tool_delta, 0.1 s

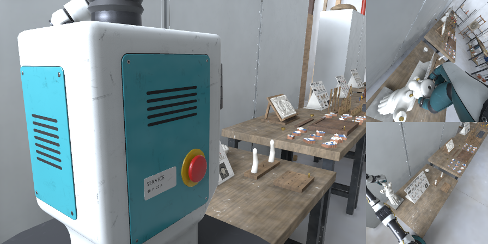R -272 66 1087, 2 100 0, 62 -1 79, 23, tips 14 20 124, 15 70 125, 7 45 62, -10 43 56, -22 41 51. Base. Camera 585, 0 22 97, 100 -1 0

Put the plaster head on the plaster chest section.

R502498514501500499485t501517496i502483496m500499501r500500500l500500500 B500500500
